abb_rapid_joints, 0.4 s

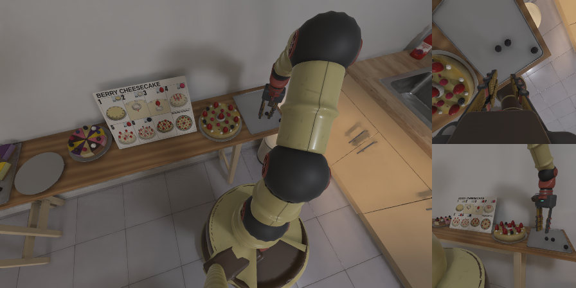R joints 43 13 34 92 1 42 3, 434 -371 105, 0 1 -100, -73 -69 -1, 32. Torso joints 250. Base. Camera 34 155 865, 43 -24 -87, -49 -87 0
MoveAbsJ [43.0,12.5,33.7,91.8,1.0,42.2,2.8], vmax, fine, tool0;
g_MoveTo 32.2;
Set_torso [250.3];
Set_base [0.0,0.0,0.0];

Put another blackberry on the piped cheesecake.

MoveAbsJ [51.0,20.4,32.5,84.2,0.6,42.6,-16.7], vmax, fine, tool0;
Set_base [-0.1,-0.2,0.0];
